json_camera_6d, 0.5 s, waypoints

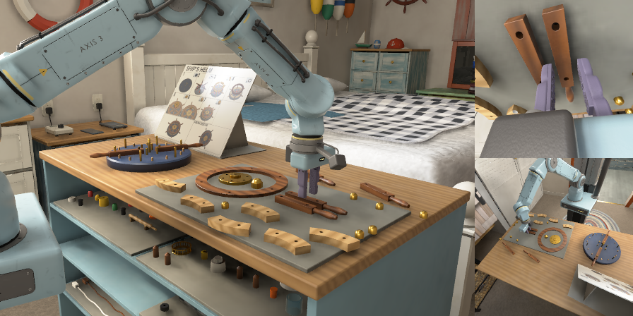R 141 70 894, -1 97 25, 73 -16 67, 26. Base. Camera 332, 1 -97 -25
{"arm": {"position": [0.141, 0.070, 0.894], "rotation": [-0.688, -0.186, 0.702, 0.726, -0.161, 0.669], "gripper": 0.026}, "base": [0.000, 0.000, 0.000]}

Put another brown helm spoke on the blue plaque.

{"arm": {"position": [0.141, 0.086, 0.898], "rotation": [-0.688, -0.186, 0.702, 0.726, -0.163, 0.668], "gripper": 0.026}, "base": [0.000, 0.000, 0.000]}
